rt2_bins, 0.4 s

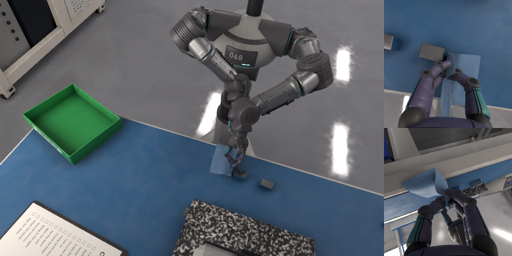R 372 70 898, 74 28 -62, -12 95 29, 0, tips 0 -2 96, 8 1 97, -8 1 97. L 468 83 898, 39 3 -92, 13 -99 2, 0, tips 0 4 96, 8 -1 97, -8 0 98. Camera 935 100 1622, -59 -19 -78, -34 94 2

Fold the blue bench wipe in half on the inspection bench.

0 130 112 122 134 129 126 255 128 128 128 128 128 128 128 128 128 131 112 122 135 128 128 255 128 130 129 128 127 128 128 128 128
